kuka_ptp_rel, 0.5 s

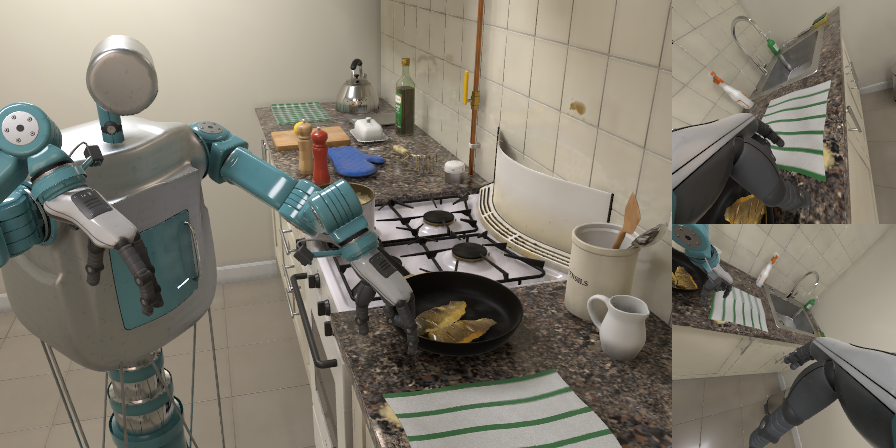R joints 102 63 -49 123 -96 107 -126, 427 -283 1197, 0 0 -100, 100 0 0, 96, tips 15 -12 123, 21 106 124, 4 106 125. L joints 79 -1 -47 64 25 -89 41, 652 15 1025, 0 -1 -100, -100 4 0, 50, tips 15 -4 125, 15 -93 126, 7 -44 74. Torso joints 293. Camera 1048 -701 1592, -51 75 -41, 84 55 -3

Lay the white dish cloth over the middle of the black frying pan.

R: PTP_REL {A1 -0.01, A2 -0.09, A3 -0.06, A4 0.02, A5 -0.06, A6 0.01, A7 0.08}
L: PTP_REL {A1 4.63, A2 -2.64, A3 -9.41, A4 -17.26, A5 6.72, A6 13.53, A7 0.46}
L: GRIP(30.6)
L: SET_thumb({thumb_x 0.5, thumb_y -9.0, thumb_z 0.5})
L: SET_index({index_x 0.3, index_y 10.0, index_z 0.4})
